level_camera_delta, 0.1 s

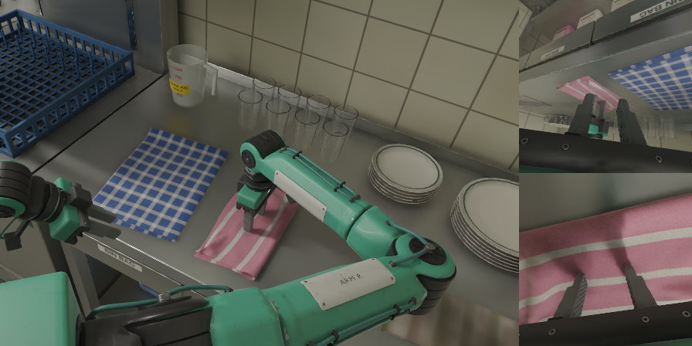R 63 817 695, 0 100 0, -47 0 -88, 50. L -222 710 565, 63 72 28, -40 -1 92, 31. Camera 831, 6 69 72, 100 -9 0

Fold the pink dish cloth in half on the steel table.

R500504500500500500501 L500501501500500500500
